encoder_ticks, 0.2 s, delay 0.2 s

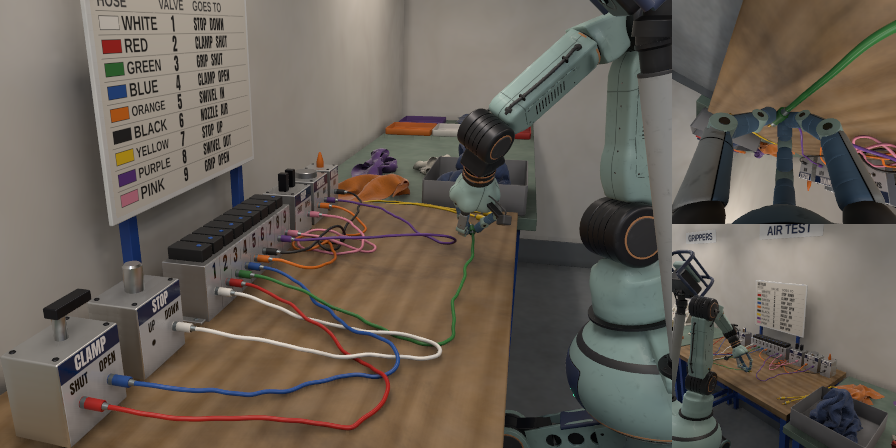R joints -29 -19 136 -41 68 38, 262 -19 72, 12 -53 -84, 98 22 0, 5, tips 0 -18 145, 5 5 145, -5 4 145. Torso joints 73. Base. Camera 181 1199 461, 27 -91 -30, -96 -28 -1
1722,1828,3598,1579,2826,2476,5,0,-18,145,5,5,145,-5,4,145,73,0,0,2048

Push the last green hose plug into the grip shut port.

1890,1790,3562,1564,2736,2241,26,0,8,130,-25,-14,116,26,-15,115,73,0,0,2048
